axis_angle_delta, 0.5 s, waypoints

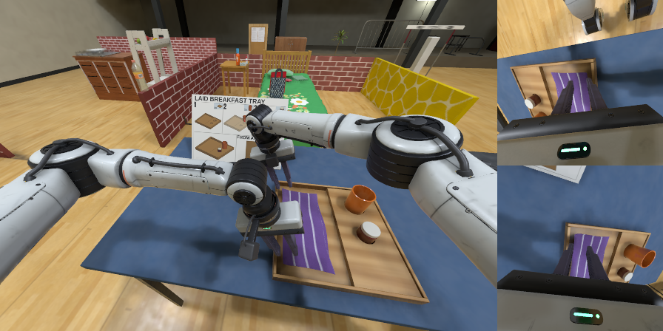R 561 -93 73, -3 -37 -93, -7 -93 37, 32. L 335 -78 73, -3 -38 -93, 6 92 -38, 33. Base. Camera 154 6 514, 75 5 -66, 7 -100 0

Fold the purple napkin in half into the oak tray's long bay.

right position: 0.0 2.0 7.6; rotation: 1.00 -0.06 0.01 15.3; gripper: 8.0
left position: 0.1 2.2 7.6; rotation: 1.00 -0.07 0.01 15.8; gripper: 8.0
base: 0.0 0.0 0.0
